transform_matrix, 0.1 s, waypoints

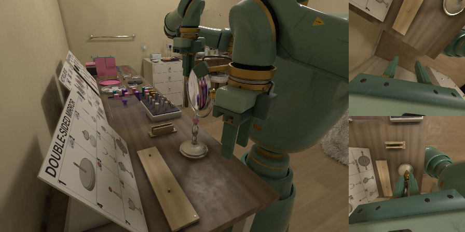R 384 -162 299, 0 0 -100, -98 -21 0, 12. L 492 224 254, 0 -1 -100, -95 -30 0, 45. Camera 721 429 459, -39 -80 -45, -90 43 2
right matrix: 0.208 -0.978 -0.001 0.384 -0.978 -0.208 -0.002 -0.162 0.002 0.001 -1.000 0.299; gripper: 0.012
left matrix: 0.300 -0.954 -0.003 0.492 -0.954 -0.300 -0.005 0.224 0.004 0.004 -1.000 0.254; gripper: 0.045

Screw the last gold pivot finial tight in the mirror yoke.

right matrix: -0.439 -0.899 -0.002 0.385 -0.899 0.439 -0.002 -0.161 0.002 0.001 -1.000 0.299; gripper: 0.000
left matrix: 0.299 -0.954 -0.001 0.492 -0.954 -0.299 -0.004 0.224 0.004 0.002 -1.000 0.254
